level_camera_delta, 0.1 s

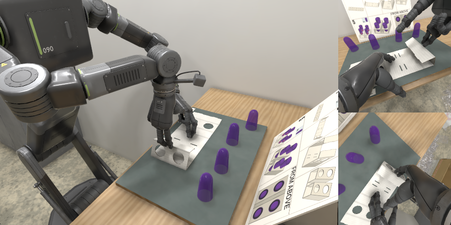R 10 398 568, 30 81 51, -42 59 -69, 96, tips 15 -12 123, 24 106 124, 6 100 126, -10 40 66, -21 39 60. L 13 480 670, -23 86 -45, -85 4 53, 96, tips 15 12 123, 24 -105 124, 7 -106 125, -10 -40 66, -21 -39 60. Base. Camera 1359, -1 52 86, 100 3 0

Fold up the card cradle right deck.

R506505511504501497500t500500500i500501500m500507499r500500500l500500500 L498510502503499504500t500500500i500500500m494506502r500500500l500500500 B500500500
